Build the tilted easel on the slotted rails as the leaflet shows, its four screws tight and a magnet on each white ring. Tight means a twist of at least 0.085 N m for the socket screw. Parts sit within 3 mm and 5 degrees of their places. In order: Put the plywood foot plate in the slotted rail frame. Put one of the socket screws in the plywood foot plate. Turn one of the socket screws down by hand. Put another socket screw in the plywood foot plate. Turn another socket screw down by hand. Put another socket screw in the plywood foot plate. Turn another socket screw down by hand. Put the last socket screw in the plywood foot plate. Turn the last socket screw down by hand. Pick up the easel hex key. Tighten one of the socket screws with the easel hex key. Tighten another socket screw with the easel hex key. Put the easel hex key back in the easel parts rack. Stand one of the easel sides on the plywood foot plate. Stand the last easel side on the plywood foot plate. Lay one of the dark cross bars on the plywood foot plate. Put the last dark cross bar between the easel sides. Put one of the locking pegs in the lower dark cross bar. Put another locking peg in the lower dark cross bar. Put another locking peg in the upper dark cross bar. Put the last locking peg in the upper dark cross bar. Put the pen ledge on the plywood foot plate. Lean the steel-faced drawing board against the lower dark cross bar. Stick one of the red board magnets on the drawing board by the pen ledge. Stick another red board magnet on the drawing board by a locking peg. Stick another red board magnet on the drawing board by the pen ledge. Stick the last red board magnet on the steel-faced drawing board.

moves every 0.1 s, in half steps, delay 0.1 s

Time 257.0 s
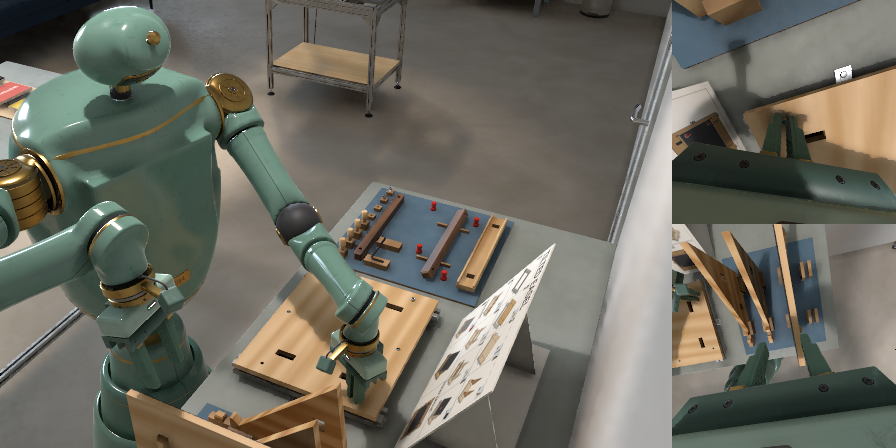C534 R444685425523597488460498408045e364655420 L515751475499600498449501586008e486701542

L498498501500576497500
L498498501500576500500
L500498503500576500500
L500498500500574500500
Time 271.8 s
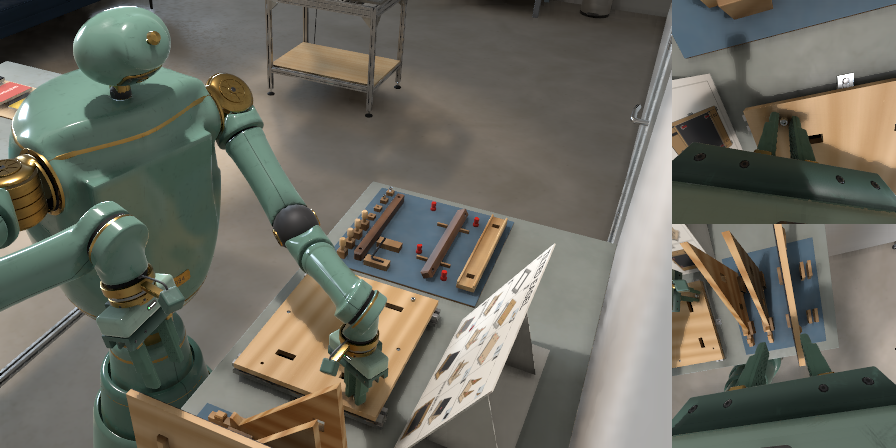C534 R444685425523597488460498408045e364655420 L515751475500600498432501573016e484701541

L498500501500438500500
L498498501501438502500
L498498501498438501500
L500498500500438500500
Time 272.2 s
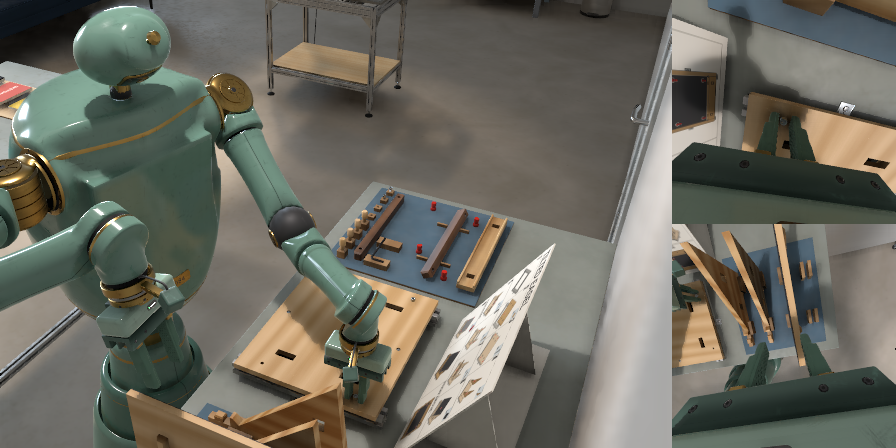C534 R444685425523597488460498408045e364655420 L514751475500600498406501535016e482702540

L500500500500438500500
L500498500500436500500
L500500500500450500500
L500500500500476500500
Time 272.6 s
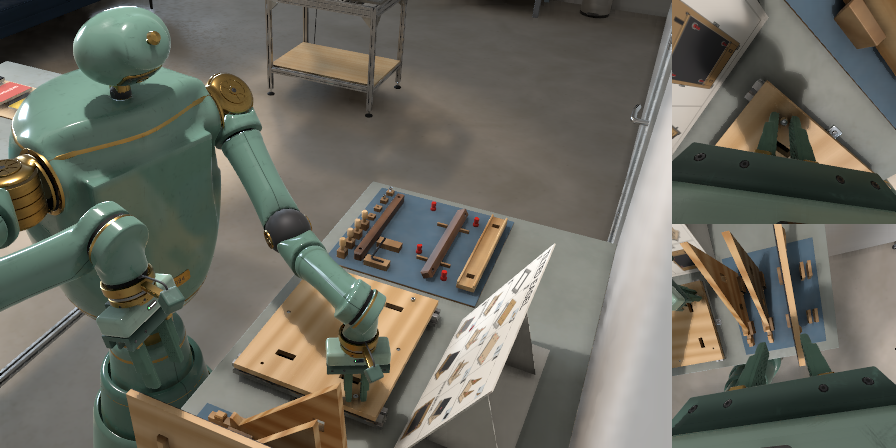C534 R444685425523597488460498408045e364655420 L514751475501600498401501490016e480703539

hold
L498498501
hold
hold
